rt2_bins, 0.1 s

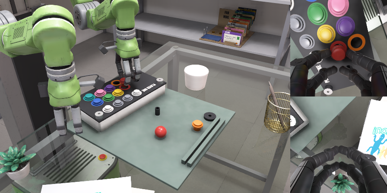R 461 -262 113, -3 -2 -100, 73 -68 -1, 0, tips 18 -4 147, 18 6 147, -18 6 146, -18 -4 146. L 404 56 83, 0 0 -100, -84 55 0, 27, tips 18 21 146, 18 -22 146, -18 -10 143, -18 9 143. Base. Camera 912 -600 551, -47 69 -55, 84 55 -2

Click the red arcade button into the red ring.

0 128 128 128 128 128 128 255 128 128 128 128 128 128 128 128 128 128 128 128 128 128 127 128 128 128 230 128 128 128 128 128 128 128 128 128 128 128 128 128 128 128
